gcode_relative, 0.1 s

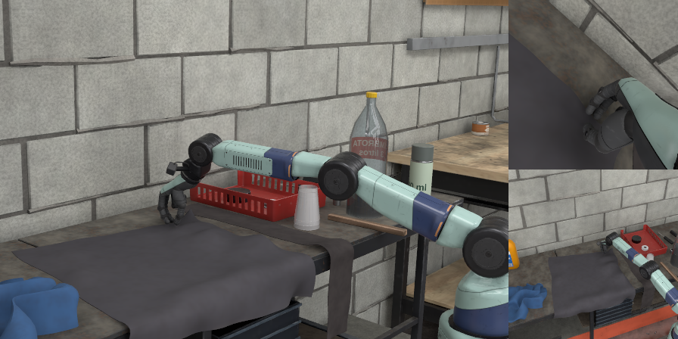R 753 -420 915, -3 2 -100, 73 -69 -4, 13, tips 16 36 121, 23 64 123, 6 64 122, -10 40 64, -21 39 58. Camera 687 1647 1524, -7 -97 -22, -100 7 2

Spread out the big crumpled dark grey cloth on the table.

G91 G1 X-1.0 Y0.7 Z-0.2 A0.3 B0.2 C-0.1 S32.6
M100 (thumb) -1.8 -14.8 4.7
M100 (index) 1.0 9.7 2.3
M100 (middle) 0.4 7.7 2.8
M100 (ring) 0.0 0.0 1.4
M100 (little) -0.1 0.0 1.3
